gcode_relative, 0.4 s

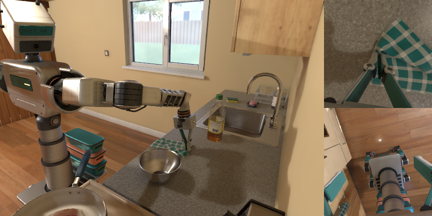R 419 18 1143, 0 0 -100, 0 -100 0, 144. L -265 749 941, 0 16 -99, 0 -99 -16, 2. Camera 565 1110 1499, -79 -50 -35, -54 84 1

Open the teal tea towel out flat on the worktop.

T1 G91 G1 X0.0 Y0.0 Z0.0 A0.0 B0.0 C0.0 S144.0
T2 G91 G1 X-0.4 Y0.5 Z-0.4 A0.3 B-0.2 C0.0 S1.2
